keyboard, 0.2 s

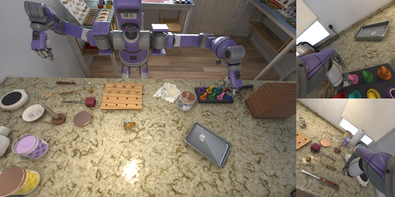R -512 486 598, 0 100 0, -7 0 -100, 0, tips 13 42 124, 17 51 125, 6 45 63, -10 43 56. L 483 603 486, 0 100 0, -32 0 95, 8, tips 18 -30 107, 18 -62 108, 6 -45 63, -10 -43 56. Base. Camera 694, 3 82 58, 100 -4 0

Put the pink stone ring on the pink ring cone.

L> d4 f5 w6 x8
